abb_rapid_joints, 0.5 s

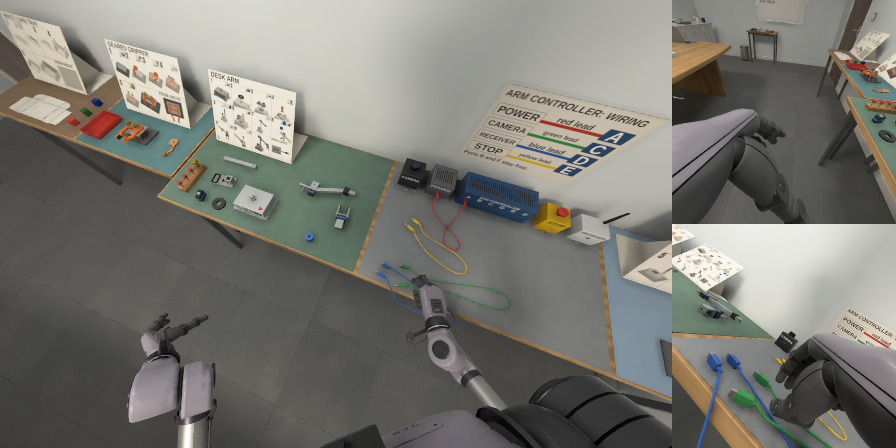R joints -48 16 102 -107 -24 134, 255 -321 863, 48 -13 -86, 81 -31 50, 21, tips 15 29 124, 22 64 125, 5 65 125, -11 40 66, -27 38 60. L joints -28 19 132 -13 -70 103, 367 369 993, 54 -29 -79, -28 -95 15, 96, tips 15 12 123, 26 -105 124, 5 -106 125, -16 -106 122, -40 -102 103. Torso joints 565. Base. Head -18 65. Camera 218 -19 1656, 40 -13 -91, -31 -95 0
T_ROB_R: MoveAbsJ [-48.3,16.1,101.5,-106.6,-24.1,134.1], vmax, fine, tool0;
T_ROB_R: g_MoveTo 20.8;
T_ROB_R: Set_thumb [14.7,28.6,124.1];
T_ROB_R: Set_index [22.0,64.3,124.8];
T_ROB_R: Set_middle [5.0,64.6,125.2];
T_ROB_R: Set_ring [-11.3,40.1,66.0];
T_ROB_R: Set_little [-27.1,37.7,59.6];
T_ROB_L: MoveAbsJ [-28.1,18.9,132.4,-12.9,-69.8,103.4], vmax, fine, tool0;
T_ROB_L: g_MoveTo 96.0;
T_ROB_L: Set_thumb [15.0,12.0,123.1];
T_ROB_L: Set_index [25.9,-105.4,124.4];
T_ROB_L: Set_middle [5.0,-106.2,125.3];
T_ROB_L: Set_ring [-16.1,-106.3,121.7];
T_ROB_L: Set_little [-39.7,-102.0,103.2];
Set_torso [565.1];
Set_base [0.0,0.0,0.0];
Set_head [-18.0,65.0];

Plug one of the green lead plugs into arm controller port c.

T_ROB_R: MoveAbsJ [-43.2,9.3,100.9,-78.0,-13.5,96.8], vmax, fine, tool0;
T_ROB_R: g_MoveTo 21.0;
T_ROB_R: Set_thumb [14.8,28.4,124.2];
T_ROB_R: Set_index [21.7,64.5,124.9];
T_ROB_R: Set_middle [5.0,64.5,125.0];
T_ROB_R: Set_ring [-11.3,40.1,65.9];
T_ROB_R: Set_little [-27.4,37.9,58.9];
T_ROB_L: MoveAbsJ [-28.1,18.6,132.4,-13.0,-69.8,103.2], vmax, fine, tool0;
T_ROB_L: Set_thumb [15.0,11.9,123.1];
Set_base [0.2,0.0,0.0];
